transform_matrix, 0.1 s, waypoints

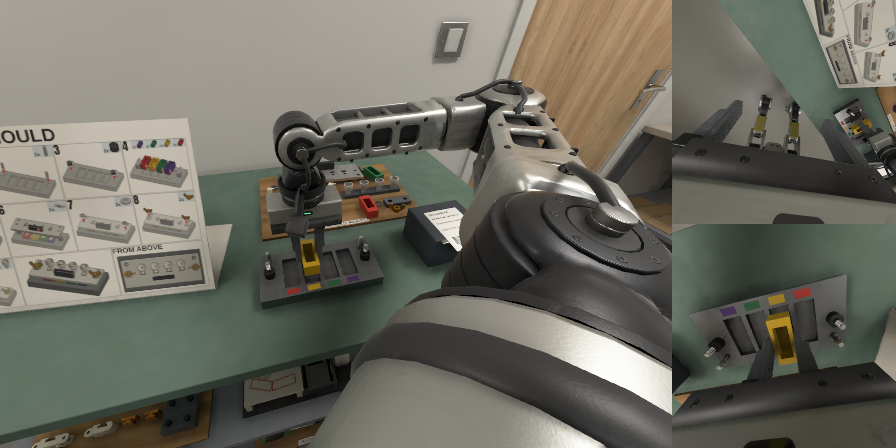R 327 -304 64, 1 -1 -100, 63 77 0, 27. L 434 41 305, 0 0 -100, 0 -100 0, 110. Base. Head -53 40. Camera 90 -68 404, 46 -62 -64, -80 -60 0
right matrix: -0.773 0.634 0.007 0.327 0.634 0.773 -0.008 -0.304 -0.011 -0.001 -1.000 0.064; gripper: 0.027
left matrix: 1.000 0.002 0.001 0.434 0.002 -1.000 -0.001 0.041 0.001 0.001 -1.000 0.305; gripper: 0.110
base: 0.000 0.000 0.000
head: -0.932 0.694

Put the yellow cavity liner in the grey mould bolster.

right matrix: -0.775 0.632 -0.001 0.322 0.632 0.775 -0.006 -0.301 -0.002 -0.005 -1.000 0.059; gripper: 0.014
left matrix: 1.000 0.002 0.001 0.435 0.002 -1.000 -0.001 0.041 0.001 0.001 -1.000 0.304
base: 0.000 0.000 0.001
head: -0.927 0.692
